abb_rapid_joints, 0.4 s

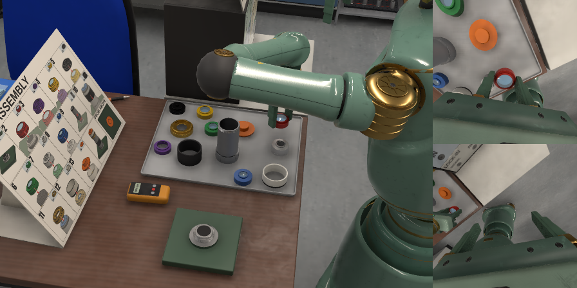R joints 127 45 -82 129 -105 121 -134, 380 -158 263, 0 0 -100, 0 -100 0, 110. L joints 113 29 -110 128 111 -87 104, 388 90 62, 0 0 -100, -35 -94 0, 43. Torso joints 191. Base. Camera -87 1172 1032, 39 -63 -67, -84 -54 3
T_ROB_R: MoveAbsJ [126.8,44.5,-81.9,128.8,-105.0,121.0,-134.3], vmax, fine, tool0;
T_ROB_R: g_MoveTo 110.0;
T_ROB_L: MoveAbsJ [113.1,28.6,-109.6,128.0,110.7,-87.1,103.7], vmax, fine, tool0;
T_ROB_L: g_MoveTo 43.0;
Set_torso [191.0];
Set_base [0.0,0.0,0.0];

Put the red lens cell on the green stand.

T_ROB_R: MoveAbsJ [127.1,44.4,-81.7,128.8,-104.8,121.3,-134.3], vmax, fine, tool0;
T_ROB_L: MoveAbsJ [123.4,35.7,-104.9,132.2,125.6,-92.4,100.6], vmax, fine, tool0;
T_ROB_L: g_MoveTo 37.8;
Set_torso [189.3];
Set_base [0.0,-0.1,0.0];
